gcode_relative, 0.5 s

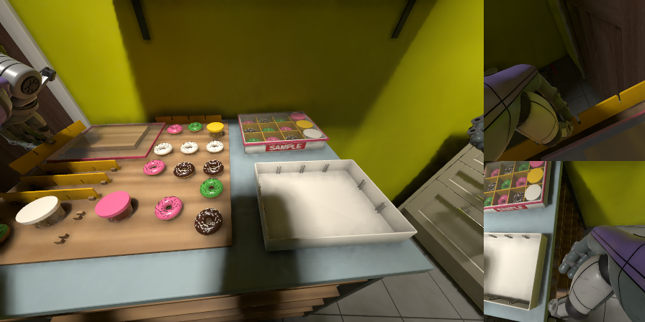R 411 -440 181, -41 68 -61, 81 -3 -59, 39, tips 15 20 124, 21 74 125, 4 74 125, -12 75 122. L 657 535 57, 21 1 -98, 0 -100 -1, 0, tips 16 -43 122, 20 -56 125, 4 -56 124, -12 -55 121. Base. Camera 222 -6 319, 76 -5 -65, -7 -100 0

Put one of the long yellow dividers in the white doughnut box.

T2 G91 G1 X-33.1 Y-55.1 Z41.9 A9.1 B0.1 C-8.7 S0.0
